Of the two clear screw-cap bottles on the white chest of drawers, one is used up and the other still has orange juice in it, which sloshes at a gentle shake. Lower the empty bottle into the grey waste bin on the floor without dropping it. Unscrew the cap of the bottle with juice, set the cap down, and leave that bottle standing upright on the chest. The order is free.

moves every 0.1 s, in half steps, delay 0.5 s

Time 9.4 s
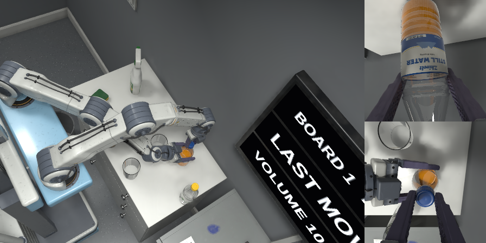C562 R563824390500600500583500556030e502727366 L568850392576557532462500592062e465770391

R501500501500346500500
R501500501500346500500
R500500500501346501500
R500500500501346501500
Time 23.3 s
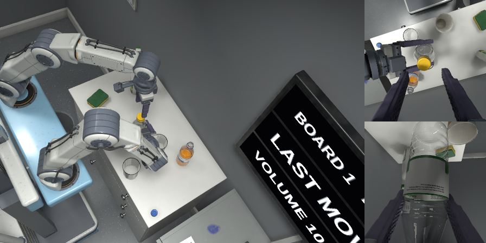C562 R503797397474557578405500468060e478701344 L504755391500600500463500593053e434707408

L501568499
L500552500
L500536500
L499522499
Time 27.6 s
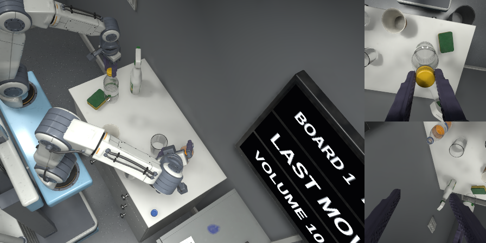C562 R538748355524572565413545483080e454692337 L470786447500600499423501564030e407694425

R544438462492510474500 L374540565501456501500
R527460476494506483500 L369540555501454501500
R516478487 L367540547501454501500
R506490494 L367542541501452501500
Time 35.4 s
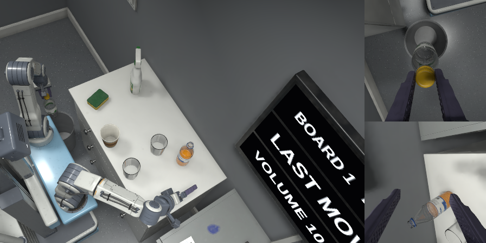C562 R558821338560563550435574486080e453792336 L381916483500600500410500456030e385793439

R500546500e499544501 L500546500e500546503
R500562500e499552501 L500562500e500556508
R500566500e499556501 L500566500e499560510
R500566500e499558501 L500568500e499560510
R500562500e499558501 L500562500e500558503
R500558500e500558500 L500558500e500558500
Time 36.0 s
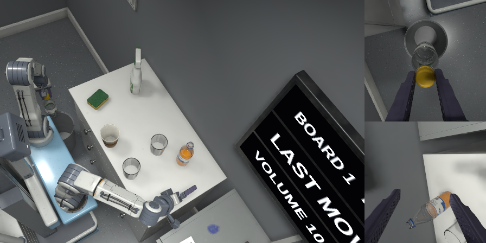C562 R558823338560563550435574486080e453794336 L381917483500600500410500456030e385795439

R500558500e500558500 L500558500e500558500
R500558500e500558500 L500556500e500558497
R500558500e500558500 L500558500e501558499
R500556500e500558500 L500556500e500558497
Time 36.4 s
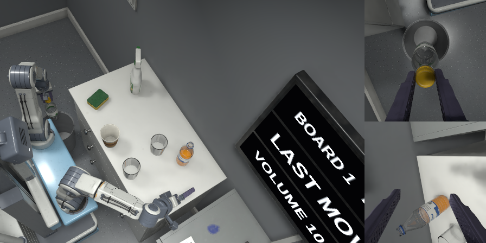C562 R558832338560563550435574486080e453802336 L381927483500600500410500456030e385804441

R500550500e500558500 L500550500e500556492
R500540500e501554499 L500538500e502550484
hold
L500510500
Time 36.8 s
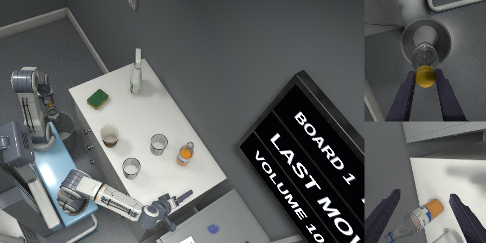C562 R558841338560563550435574486080e453811336 L381936483500600500410500456030e385813441

hold
hold
hold
L500504500
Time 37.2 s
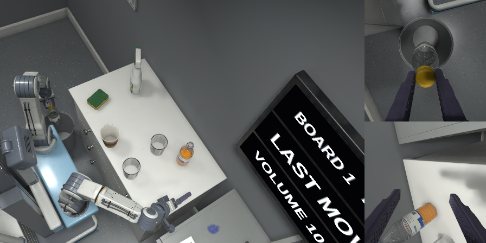C562 R558850338560563550435574486080e453820336 L381944483500600500410500456030e385821440

L499516501
L499536501
L499570501
L500600500
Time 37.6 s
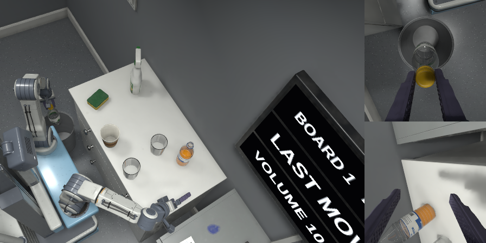C562 R558851338560563550435574486080e453822336 L381946483500600500410500456030e385823439

L500624500
L501638499
L501644499
L501646496
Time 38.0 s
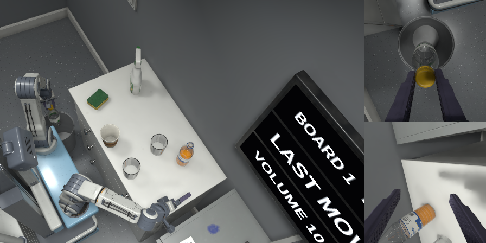C562 R558851338560563550435574486080e453822336 L381949483500600500410500456030e385824441

L500644497
L500644497
L499644499
L499646499
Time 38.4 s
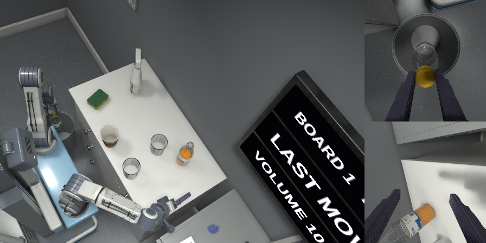C562 R558851338560563550435574486080e453822336 L381968483500600499410500456030e383832460

L500646497
L500644497
L501632496
L500616497
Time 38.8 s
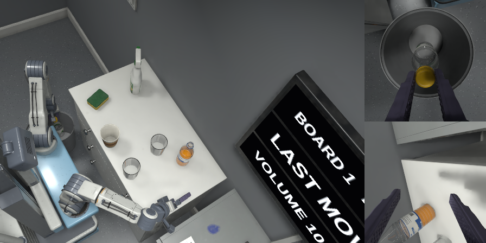C562 R558851338560563550435574486080e453822336 L381990483500600499410500456030e381850482

L500590497
L500566500
L500544500
L500528500
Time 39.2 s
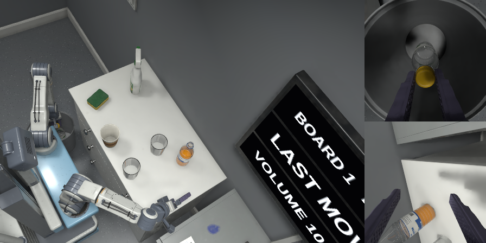C562 R558851338560563550435574486080e453822336 L381999483500600499410500456030e379874496

hold
hold
hold
hold
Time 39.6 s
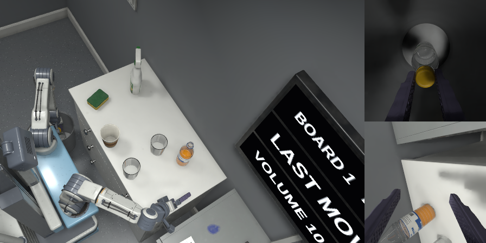C562 R558851338560563550435574486080e453822336 L381999482500600500410500456030e379892500

L500502500500500500534
hold
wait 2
L500490500
L499474501
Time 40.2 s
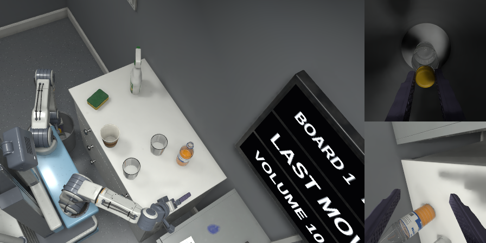C562 R558851338560563550435574486080e453822336 L381999482500600500410500456030e379895501

L499446501
L500414503
L500388500500500500503
L500372500
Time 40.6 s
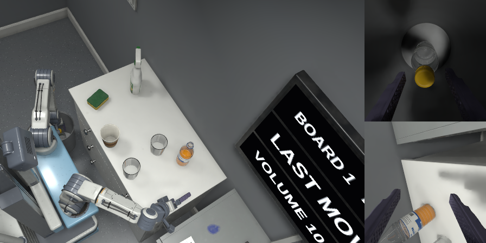C562 R558851338560563550435574486080e453822336 L381999482500600500410500456064e379895501

L500366500500500500509
L500366500
L501380499500500500507
L500404497
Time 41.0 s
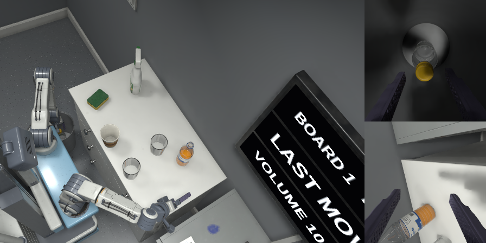C562 R558851338560563550435574486080e453822336 L380999483500600500410500456064e379889500

L500434497
hold
L500484500
hold
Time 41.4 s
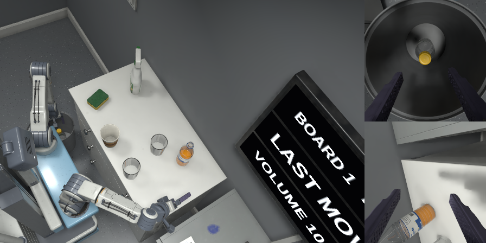C562 R558851338560563550435574486080e453822336 L381999483500600500410500456073e380867493

hold
hold
L500500500
hold
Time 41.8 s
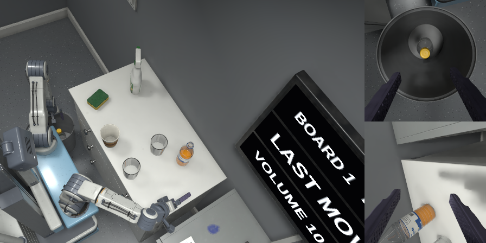C562 R558851338560563550435574486080e453822336 L381990482500600500410500456080e380854484

hold
hold
hold
hold
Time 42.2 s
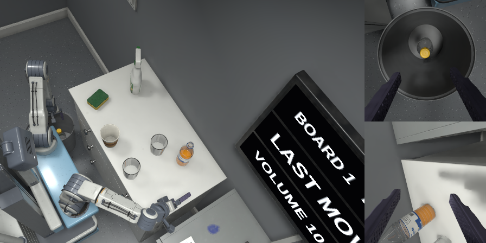C562 R558851338560563550435574486080e453822336 L381990482500600500410500456080e381853484

hold
hold
hold
hold
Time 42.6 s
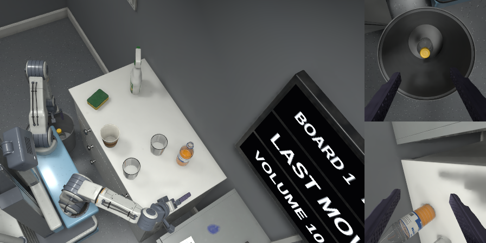C562 R558851338560563550435574486080e453822336 L381990482500600500410500456080e381853484

done
